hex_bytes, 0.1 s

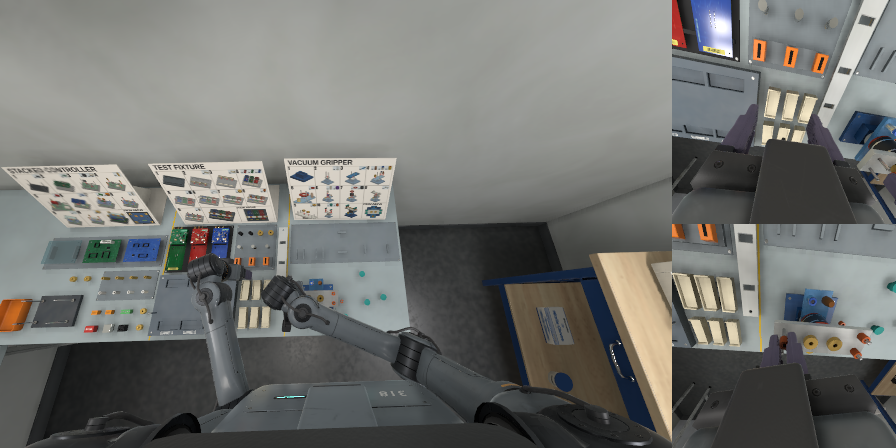R -145 803 13, 0 100 0, 96 0 29, 12. L -353 825 76, 0 100 0, 100 0 3, 71. Base. Camera 980, 0 95 31, 100 0 0

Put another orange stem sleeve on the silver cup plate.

80080081C800800800FF68008008008008008003F9800800800
